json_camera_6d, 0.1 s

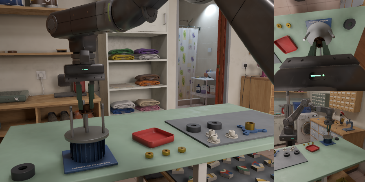R -152 41 686, 2 99 15, -94 7 -33, 20. Camera 318, -1 -99 -16
{"arm": {"position": [-0.152, 0.041, 0.686], "rotation": [0.341, 0.140, -0.929, -0.940, 0.067, -0.335], "gripper": 0.020}}

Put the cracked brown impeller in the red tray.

{"arm": {"position": [-0.153, 0.036, 0.685], "rotation": [0.341, 0.140, -0.930, -0.940, 0.067, -0.335], "gripper": 0.016}}
